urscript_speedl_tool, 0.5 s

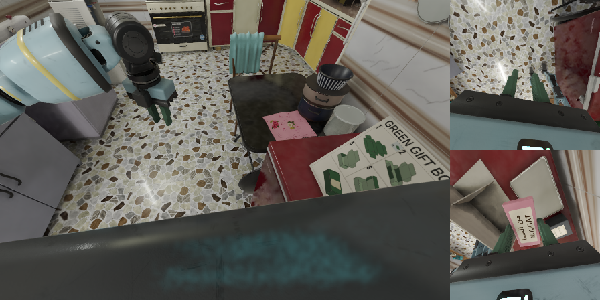R 657 324 221, -6 99 -12, 98 3 -21, 50. L -180 330 369, 0 100 3, 95 1 -30, 28. Base. Head -8 52. Camera 609, 0 79 61, 100 0 0

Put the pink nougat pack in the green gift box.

speedl(in_tool([-0.045, -0.073, -0.035, -0.09, -0.02, -0.69]), a=5) # right
rq_move(147) # right
speedl(in_tool([-0.013, -0.034, -0.003, -0.01, -0.01, 0.16]), a=5) # left
rq_move(190) # left
set_base([0.000, 0.000, 0.000])
set_head([0.00, 0.00])
